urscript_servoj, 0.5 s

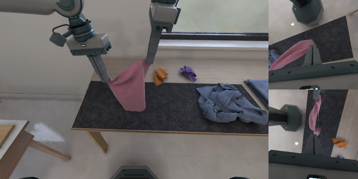R joints 147 20 -124 112 -39 65 -23, 472 -55 412, 1 9 -100, 100 -3 0, 2. L joints 122 39 -105 121 120 -74 62, 467 121 324, -7 -17 -98, 23 95 -19, 2. Torso joints 717. Base. Head 0 49. Camera 134 1 639, 66 0 -75, 0 -100 0
servoj([2.5635, 0.3544, -2.1653, 1.9509, -0.6878, 1.1292, -0.4093]) # right
rq_move(251) # right
servoj([2.1241, 0.6822, -1.8397, 2.1090, 2.0929, -1.2872, 1.0783]) # left
rq_move(251) # left
set_torso([0.717])
set_base([0.000, 0.000, 0.0000])
set_head([-0.0003, 0.8512])

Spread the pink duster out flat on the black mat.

servoj([2.5605, 0.3390, -2.1486, 1.9028, -0.6710, 1.1638, -0.4225]) # right
rq_move(255) # right
servoj([2.0538, 0.7308, -1.7757, 2.1825, 1.9667, -1.2282, 0.7264]) # left
rq_move(255) # left
